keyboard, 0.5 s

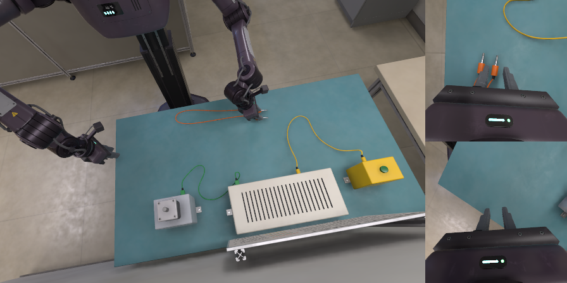R -447 730 263, 17 97 19, 76 0 -65, 27. L 132 820 455, 50 86 5, 10 0 -99, 32. Base. Camera 873, -8 92 37, 100 9 0

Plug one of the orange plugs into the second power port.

L> a1 f15 w1 e4
